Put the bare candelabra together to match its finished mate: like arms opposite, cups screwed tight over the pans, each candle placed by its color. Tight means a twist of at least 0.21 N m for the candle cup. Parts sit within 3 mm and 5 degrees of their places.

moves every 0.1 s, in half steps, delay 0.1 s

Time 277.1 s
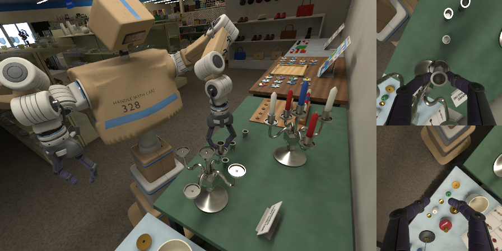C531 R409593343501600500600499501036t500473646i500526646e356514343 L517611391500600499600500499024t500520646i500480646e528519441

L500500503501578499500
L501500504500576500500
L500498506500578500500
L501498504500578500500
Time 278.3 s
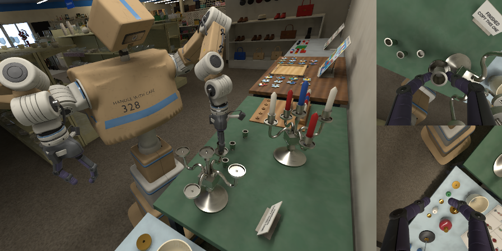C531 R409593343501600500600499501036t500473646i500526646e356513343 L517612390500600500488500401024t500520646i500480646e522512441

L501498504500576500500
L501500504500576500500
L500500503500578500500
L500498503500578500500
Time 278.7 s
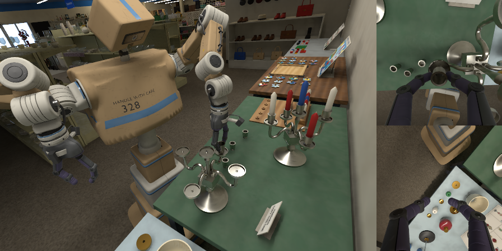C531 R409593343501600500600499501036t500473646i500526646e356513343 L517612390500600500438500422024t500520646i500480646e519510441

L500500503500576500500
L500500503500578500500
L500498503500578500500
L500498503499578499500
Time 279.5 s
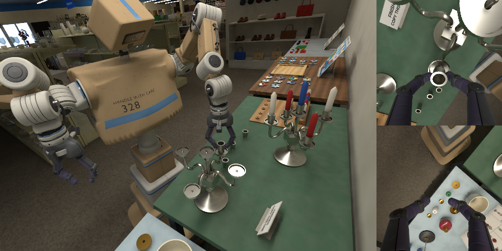C531 R409593343501600500600499501036t500473646i500526646e356513343 L517612391501600500402501518024t500520646i500480646e514507440

hold
hold
Li500514496
Lt500495499i500507498
Lt500501500i500499500
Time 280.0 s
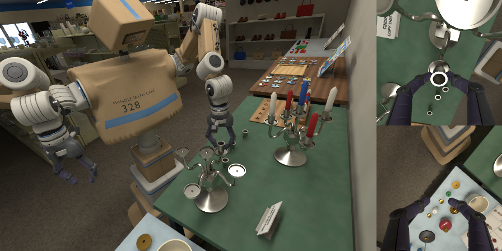C531 R409593343501600500600499501036t500473646i500526646e356514343 L517612391501600500406500533025t500521646i500479646e514507440

Lt500503500i500498500
Lt500504500i500496500
Lt500507500i500494500
Li500495500
Lt500503500
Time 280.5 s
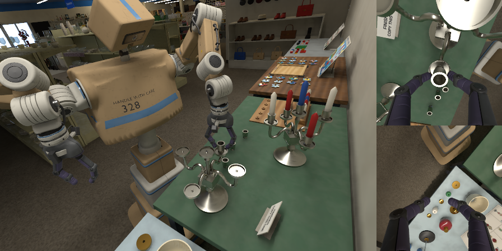C531 R409593343501600500600499501036t500473646i500526646e356514343 L517612390501600500406501533035t500526646i500475646e514507440

hold
L500498503500488500500e516510499
L500498503500466500500e530520500
L500498503500438500500e544532501
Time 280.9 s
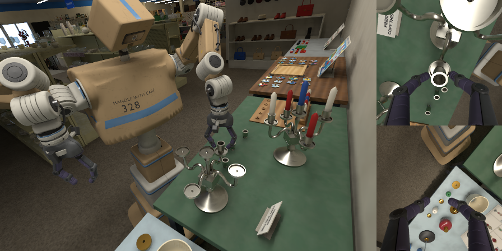C531 R409593343501600500600499501036t500473646i500526646e356513343 L517612390501600500404501527039t500528646i500473646e515508440

L498498504500414500500e552544501
L500498503500398500500e544542501
L501498504500394500500
L498498504500394500500
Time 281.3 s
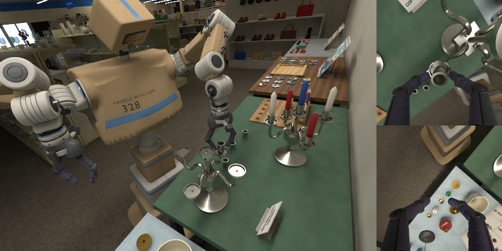C531 R409593343501600500600499501036t500473646i500526646e356514343 L517612390500600500406500465039t500528646i500473646e525515441

L500498503499394499500
L500498503499394499500
L500498503500392500500
L500498503500394500500
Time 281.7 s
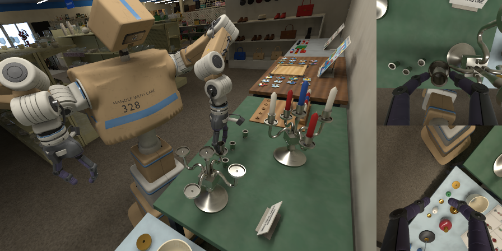C531 R409593343501600500600499501036t500473646i500526646e356514343 L517612390501600500457500410039t500528646i500473646e529519441

L500500503500392500500
L498498504500392500500e504512496
L501498504499394501500e503508497
L500498503499394501500
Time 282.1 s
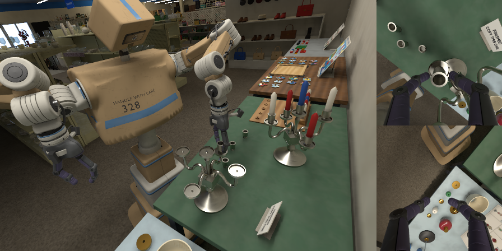C531 R409593343501600500600499501036t500473646i500526646e356514343 L517612390500600500532500405039t500528646i500473646e531523441

L500498503500392500500e502510496
L500498503500394500500e499506496
L500498503500392500500e497500497
L500498503500390500500e499504499
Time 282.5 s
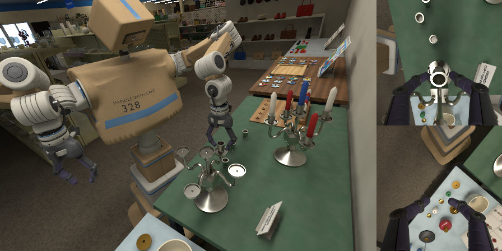C531 R409593343501600500600499501036t500473646i500526646e356513343 L517612391500600500589500455039t500528646i500473646e531524440

L500496503500394500500e496498498
L498498504500392500500e499502499
L501498504497392500500e501502499
L501498504499394501500e499500499
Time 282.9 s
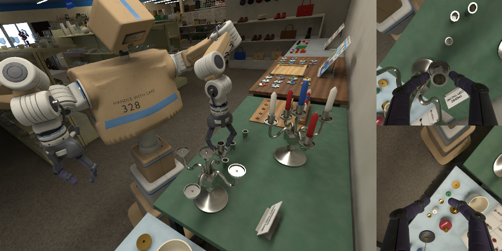C531 R409593343501600500600499501036t500473646i500526646e356514343 L517612391501600500596499530039t500528646i500473646e531524440

L500498503499394501500e497502497
L500498503500406500500e497502497
L500498503500426500500e497498497
L500496503500456500500e497498497
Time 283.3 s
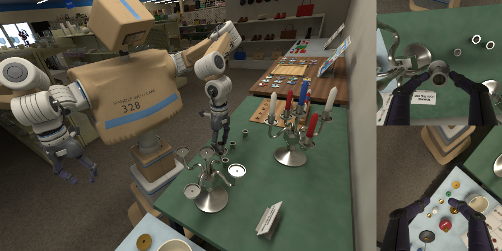C531 R409593343501600500600499501036t500473646i500526646e356514343 L517612391501600500554500584039t500528646i500473646e531524441

L500498503500480500500e499500499
hold
Lt500498499i500501500
Lt500494499i500505500
Lt500494500
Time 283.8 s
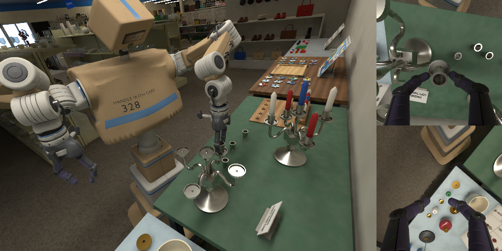C531 R409593343501600500600499501036t500473646i500526646e356513343 L517612391501600500541500591039t500528646i500473646e531524440

Li500505500
Lt500496500i500505500
Lt500499500i500505500
Lt500499500i500501500
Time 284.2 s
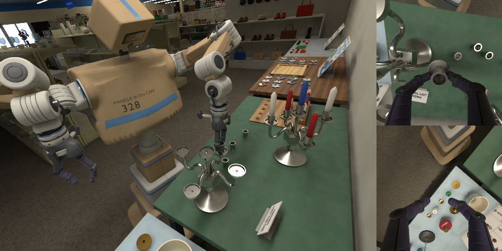C531 R409593343501600500600499501036t500473646i500526646e356513343 L517612391501600500541500591027t500522646i500478647e531524440

Lt500495498i500506498
Lt500491497i500511496
Lt500489496i500514495
hold
Li500514495
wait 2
L498496504500504500500
L498498504500522500500
L500498503500542500500
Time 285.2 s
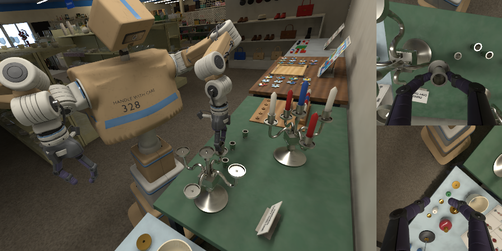C531 R409593343501600500600499501036t500473646i500526646e356513343 L517612391501600500544500590025t500521646i500479646e531524440

L500500503500568500500
L500500503500586500500
L500500503500596500500
L500500503500596500500
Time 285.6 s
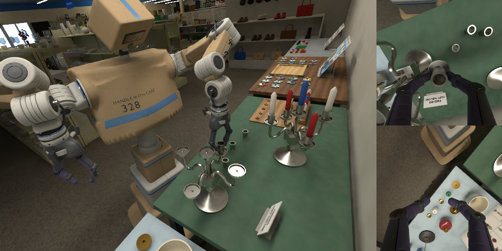C531 R409593343501600500600499501036t500473646i500526646e356513343 L517612391501600500582500557024t500521646i500480646e530522440

L501500504500596500500
L501498504500596500500
L501498504500598500500
L501500504500598500500
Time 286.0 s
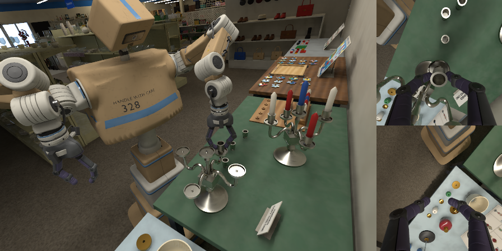C531 R409593343501600500600499501036t500473646i500526646e356513343 L517612391500600500600500491024t500520645i500479646e528519441

L500500503500598500500
L498498504500598500500
L500498506500598500500
L501500504500598500500
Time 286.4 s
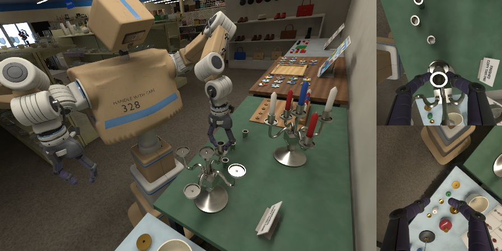C531 R409593343501600500600499501036t500473646i500526646e356513343 L517612390500600500570500429024t500520645i500479646e526516441

L501500504500598500500
L501498504499596499500
L501498504500598500500
L501500504501596499500
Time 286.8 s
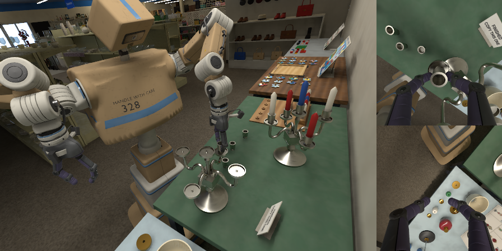C531 R409593343501600500600499501036t500473646i500526646e356513343 L517612390500600499508499400024t500520645i500479646e523513441

L501500504501598499500
L501498504500596500500
L501498504500598500500
L501500504500596500500
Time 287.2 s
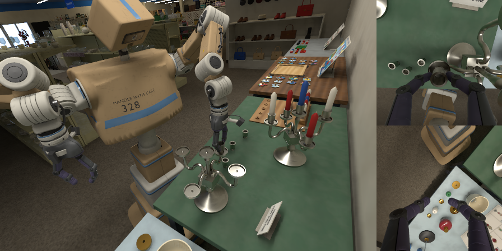C531 R409593343501600500600499501036t500473646i500526646e356513343 L517612390500600500442500418024t500520645i500479646e520511440

L501500504500598500500
L500500503500594500500
L500498503500578500500
L500498503500554500500
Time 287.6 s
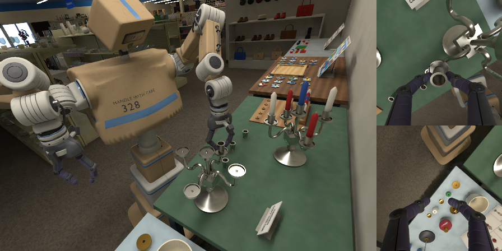C531 R409593343501600500600499501036t500473646i500526646e356513343 L517612391500600500404500472024t500520645i500479646e517509440

L500500503500530500500
hold
hold
L500498503500500500500t500491498
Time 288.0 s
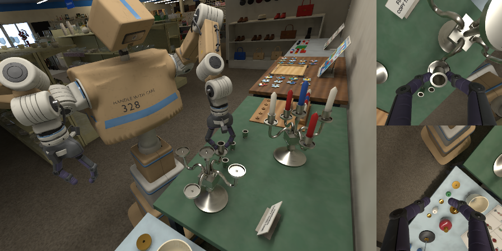C531 R409593343501600500600499501036t500473646i500526646e356513343 L517612391500600500400500491027t500522646i500478646e515508440

Lt500496499i500507498
Lt500501500i500499500
Lt500502500i500498500
Lt500504500i500496500
Lt500504500i500496500
hold
Lt500503500
Li500498500
L500496503500492500500
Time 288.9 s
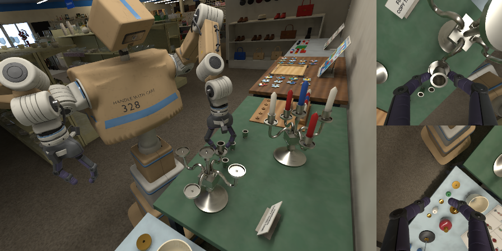C531 R409593343501600500600499501036t500473646i500526646e356513343 L517612391500600500400500491036t500527646i500474646e515508440

L501494501499480499500t500501500e515510502
L501494501499466499500e527516503
L500496503499452501500e534524502
L500498503499432501500e543536500
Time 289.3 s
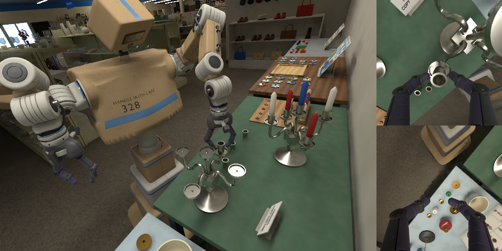C531 R409593343501600500600499501036t500473646i500526646e356513343 L517612390501600500402501478038t500528646i500473646e518509440

L500498503500408500500e541542498
L501498504500392500500
L500498506500386500500
L500498503500388500500
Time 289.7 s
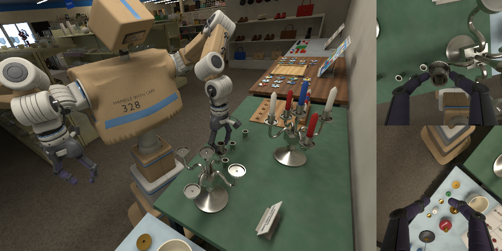C531 R409593343501600500600499501036t500473646i500526646e356513343 L517612390500600500434500425038t500528646i500473646e526516441

L500498503500386500500
L500498503500386500500
L500498503500386500500
L500498503500386500500e504512496
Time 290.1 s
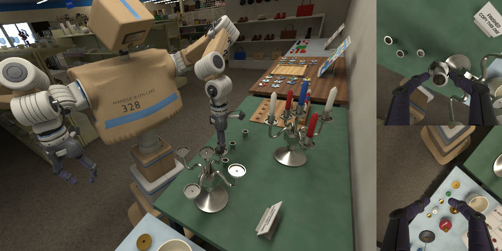C531 R409593343501600500600499501036t500473646i500526646e356513343 L517612390500600500509500400038t500528646i500473646e529521441

L498498504500386500500e503510497
L500498503499386499500e504514496
L500498503500386500500e507518496
L501498504499386501500e503508497
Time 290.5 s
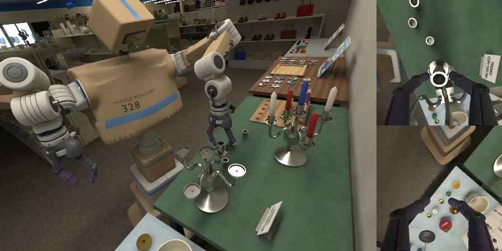C531 R409593343501600500600499501036t500473646i500526646e356513343 L517612391501600500578499438038t500528646i500473646e531523441

L500498503499388501500e500504497
L501498504500388500500e497502497
L500498503500386500500e495500497
L500498503500388500500e497500497
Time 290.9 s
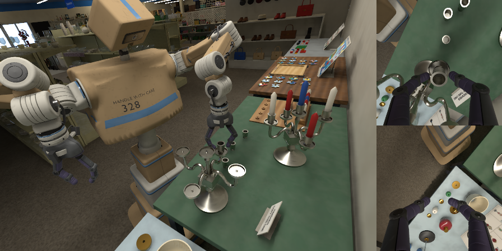C531 R409593343501600500600499501036t500473646i500526646e356513343 L517612391501600500599500515038t500528646i500473646e532524440

L500496503499386501500e500502497
L500496503499402501500e501504499
L500500506500422500500e499500499
L500498503500452500500e496496498
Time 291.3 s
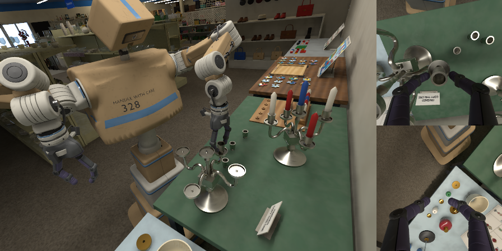C531 R409593343501600500600499501036t500473646i500526646e356513343 L517612391501600500560500580038t500528646i500473646e532524440

L500496503500480500500e496496498
hold
Lt500499500
Lt500496500i500504500
